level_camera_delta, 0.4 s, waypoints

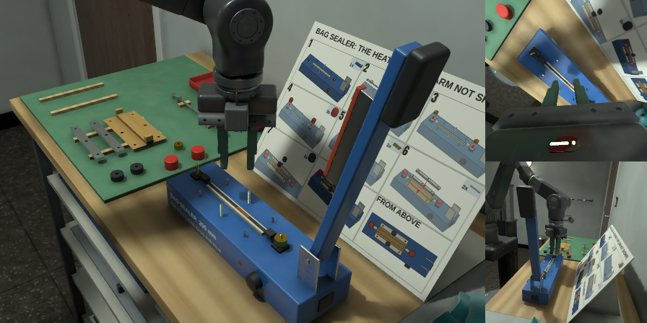R -4 440 666, 0 100 1, 100 0 -4, 29. Base. Camera 571, 0 55 83, 100 -1 0

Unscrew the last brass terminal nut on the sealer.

R529500448499550500500
